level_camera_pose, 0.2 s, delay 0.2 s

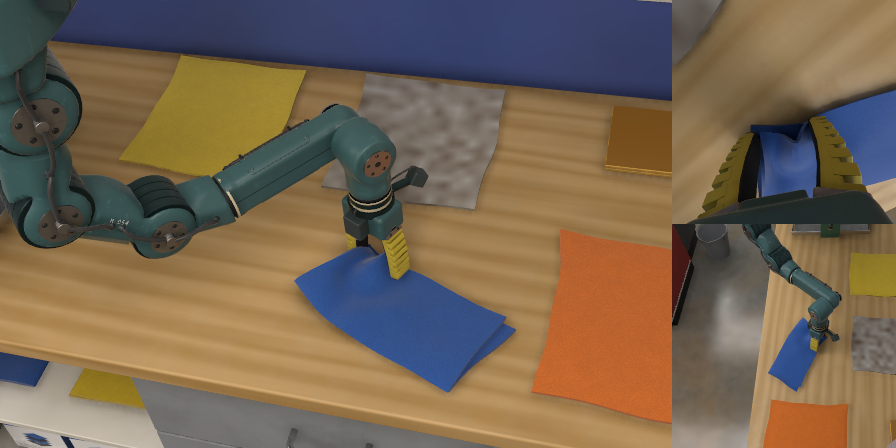R -53 1162 974, 1 100 -1, 74 -2 -67, 62. Camera 1175, -8 74 67, 99 10 0
R487791494501600499574498433062

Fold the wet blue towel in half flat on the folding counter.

R485791495500600499574499433076
